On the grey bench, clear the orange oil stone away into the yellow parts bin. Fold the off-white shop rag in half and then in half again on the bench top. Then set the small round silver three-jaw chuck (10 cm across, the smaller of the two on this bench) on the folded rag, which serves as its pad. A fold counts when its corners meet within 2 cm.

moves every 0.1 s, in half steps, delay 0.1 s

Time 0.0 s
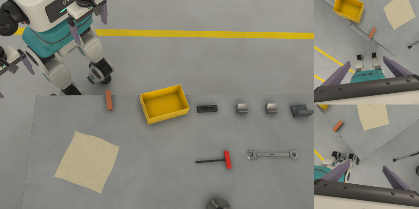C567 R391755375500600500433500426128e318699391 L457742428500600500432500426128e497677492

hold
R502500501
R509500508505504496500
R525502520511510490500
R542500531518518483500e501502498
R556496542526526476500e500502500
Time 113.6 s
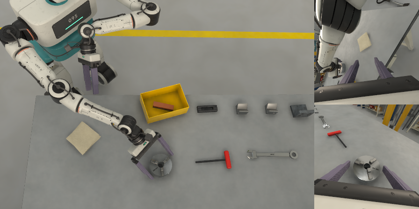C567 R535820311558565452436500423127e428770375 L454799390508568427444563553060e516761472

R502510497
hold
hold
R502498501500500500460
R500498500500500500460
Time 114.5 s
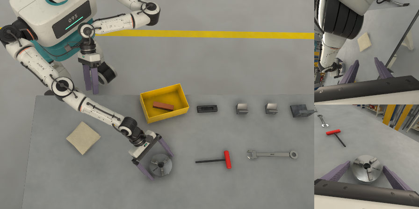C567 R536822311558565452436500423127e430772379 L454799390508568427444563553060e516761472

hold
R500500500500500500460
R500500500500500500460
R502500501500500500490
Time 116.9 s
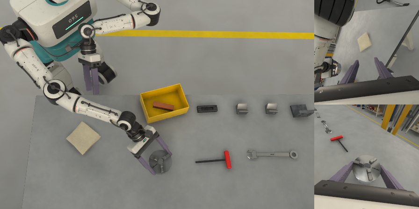C567 R534810312558565451436500424098e425766373 L454799389507568427444563553060e516761472

R453484515497496498500e430482447
R431486523499494497500e405486441
R417486531499492497500
R410486531498492499500
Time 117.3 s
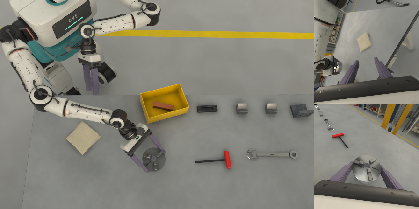C567 R525810315560565453438500421098e411763363 L454799389507568427444563553060e516761472

R409486533498492499500
R410484531499494497500e403490475
R410486531501494498500
R410484531498492499500
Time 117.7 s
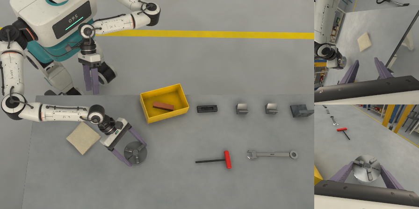C567 R505810322563565456443500418098e388763354 L454799389507568427444563553060e516761472

R410484531498492499500
R410484531498492499500
R410486531498492499500
R410486531499492497500e401496519
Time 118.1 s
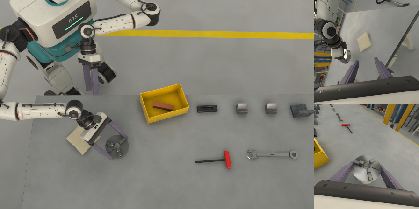C567 R485810329565565461448500415098e366763353 L454799389507568427444563553060e516761472

R410486531499492497500e404496525
R410486531498492499500e404500532
R410486531498492499500e405504540
R411486529497494498500e407504548
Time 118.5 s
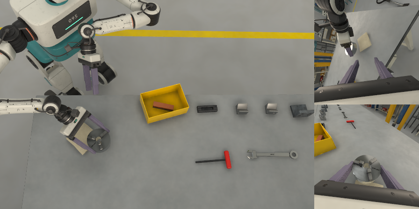C567 R465810336567565465454500411098e345763359 L454799389507568427444563553060e516761472

R422488527497494498500
R443488519
R466488509498498499500
R488488504499498497500
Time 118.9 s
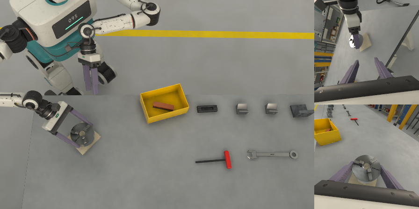C567 R449810341569565467457500410098e327763368 L454799389507568427444563553060e516761472

hold
R498488499498500499500
hold
hold
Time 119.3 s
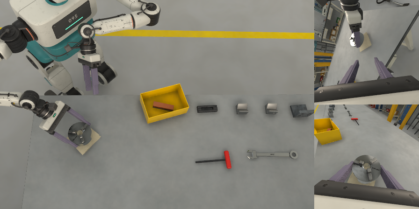C567 R447810342569565468458500409098e326764370 L454799389507568427444563553060e516761472

R499490502
hold
R498488503
hold
hold
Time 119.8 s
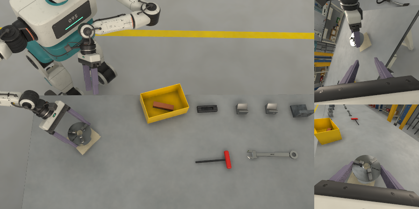C567 R447809342569565468458500409098e326764370 L454799389507568427444563553060e516761472

hold
R500500504
R500510504
R500520504
R498522503
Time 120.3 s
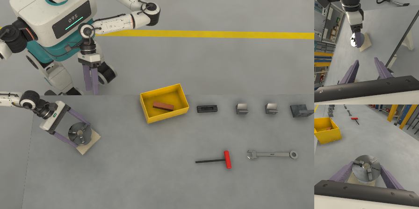C567 R447811342569565468458500409098e326764369 L454799389507568427444563553060e516761472

R498520503
R498514503500500500500
R498512503
R498512503
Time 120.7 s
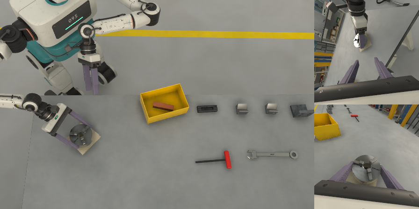C567 R447818342569565468458500409098e327764369 L454799389508568427444563553060e516761472

R498508503
R498500503
R498500503
hold
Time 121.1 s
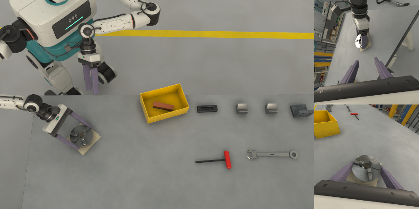C567 R447821342569565468458499409098e327765369 L454799389508568427444563553060e516761472

hold
hold
R497492501498500499500
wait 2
R499494502
R499492502
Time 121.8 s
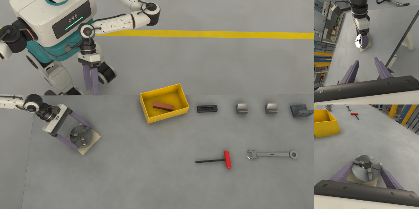C567 R447821342568565467458498409098e327765369 L454799389507568427444563553060e516761472

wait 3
R500498500500500500524
hold
R499498502
hold
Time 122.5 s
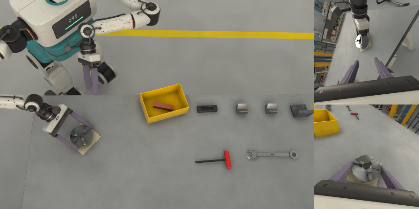C567 R448820342568565467458498409110e327765368 L454799389508568427444563553060e516761472

R497504501
R496492502503500499500
R496476502
R493452503
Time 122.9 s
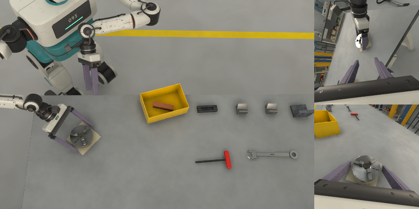C567 R447819342569565468458499409122e326764369 L454799390508568427444563553060e516761472

R490430505
R484414507
R483412508
R484430507
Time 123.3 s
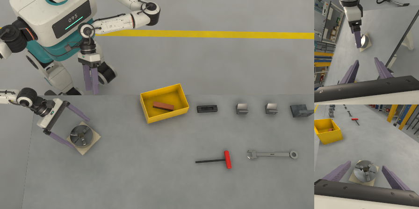C567 R445805343569565468458499409122e323763371 L454799390507568427444563553060e516761472

R490454505
R496478502
R500494500
hold
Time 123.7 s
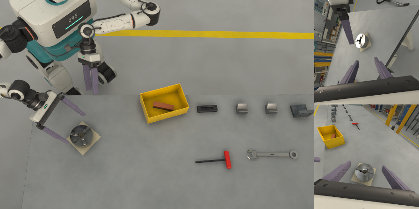C567 R442794345569565468458499409122e322763373 L454799390508568427444563553060e516761472

hold
R500500500
hold
hold
R498502499
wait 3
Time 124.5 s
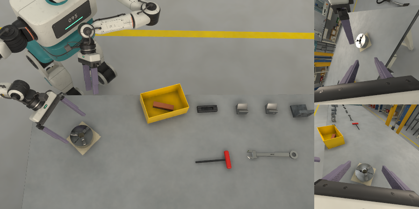C567 R442794345569565468458499409122e322763373 L454799390508568427444563553060e516761472

hold
hold
hold
hold
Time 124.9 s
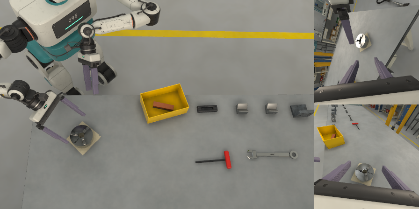C567 R442794344569565468458499409122e322763373 L454799390508568427444563553060e516761472

hold
hold
hold
hold
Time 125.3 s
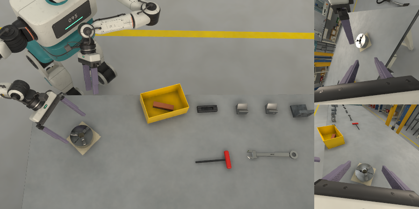C567 R442794344569565468458499409122e322763373 L454799390508568427444563553060e516761472

done
